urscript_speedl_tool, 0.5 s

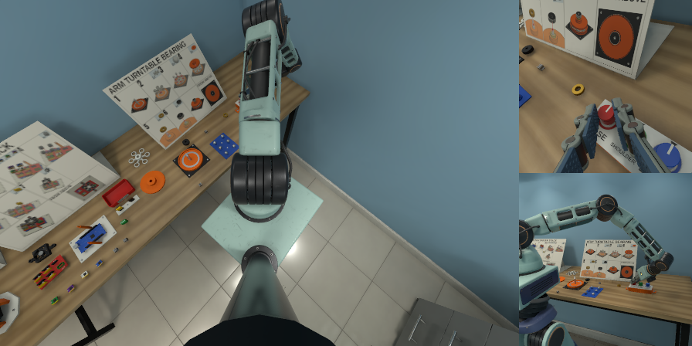R -83 674 671, -78 62 -8, -11 0 99, 22. Base. Camera 734, 0 93 36, 100 0 0

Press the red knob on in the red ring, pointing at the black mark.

speedl(in_tool([0.006, -0.001, -0.005, 0.00, 0.00, 0.00]), a=5)
rq_move(237)
set_base([0.000, 0.000, 0.000])
